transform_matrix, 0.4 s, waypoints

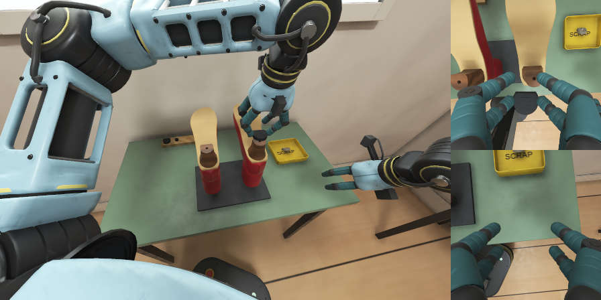R 457 -215 912, 38 18 -91, 42 -91 0, 64, tips 19 -40 131, 19 40 131, -19 41 131, -19 -40 131. L 435 47 1057, 21 12 -97, 45 -89 -2, 27, tips 19 22 131, 19 -21 131, -19 -23 131, -19 23 131. Base. Head 20 48. Camera 127 25 1297, 63 23 -74, 34 -94 0
right matrix: 0.823 0.420 0.382 0.457 0.380 -0.907 0.180 -0.215 0.423 -0.003 -0.906 0.912; gripper: 0.064; thumb: 0.019 -0.040 0.131; index: 0.019 0.040 0.131; middle: -0.019 0.041 0.131; ring: -0.019 -0.040 0.131
left matrix: 0.870 0.448 0.207 0.435 0.431 -0.894 0.124 0.047 0.240 -0.019 -0.971 1.057; gripper: 0.027; thumb: 0.019 0.022 0.131; index: 0.019 -0.021 0.131; middle: -0.019 -0.023 0.131; ring: -0.019 0.023 0.131
base: 0.000 0.000 0.000
head: 0.346 0.838

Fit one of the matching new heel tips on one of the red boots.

right matrix: 0.817 0.431 0.382 0.457 0.388 -0.902 0.189 -0.215 0.426 -0.006 -0.905 0.912; gripper: 0.065; middle: -0.019 0.042 0.131
left matrix: 0.841 0.475 0.258 0.446 0.453 -0.880 0.143 0.034 0.295 -0.004 -0.955 1.039; middle: -0.019 0.001 0.122; ring: -0.019 -0.001 0.122
base: -0.001 0.000 0.001
